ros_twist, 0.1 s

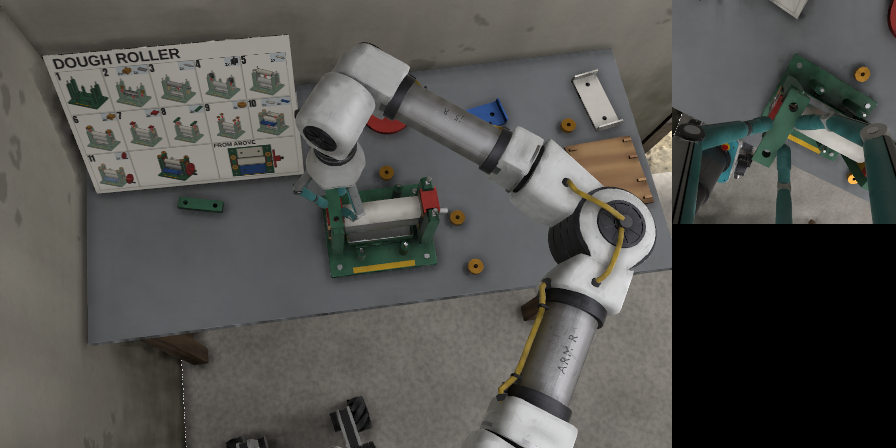R 530 -220 199, -2 -1 -100, -19 -98 1, 27, tips 0 -20 201, 18 9 199, -17 10 199. Base. Camera 182 -110 1179, 30 -9 -95, -30 -95 0

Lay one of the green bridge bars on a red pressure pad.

twist: {linear: {x: 0.000, y: -0.002, z: -0.008}, angular: {x: 0.05, y: -0.01, z: -0.04}}
gripper: {position: 0.012}
thumb: {thumb_x: 0.000, thumb_y: 0.000, thumb_z: 0.000}
index: {index_x: 0.000, index_y: 0.000, index_z: 0.000}
middle: {middle_x: 0.000, middle_y: 0.000, middle_z: 0.000}
cmd_vel: {linear: {x: 0.000, y: 0.000}, angular: {z: 0.00}}
